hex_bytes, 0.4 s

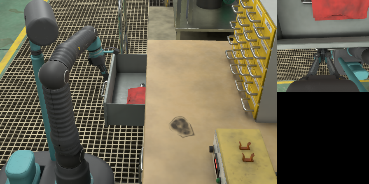R -156 954 1500, 29 96 -2, -3 -1 -100, 0. Camera 1044, 0 57 82, 100 0 0

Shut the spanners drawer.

AEA8028F57FFB7E801FFF
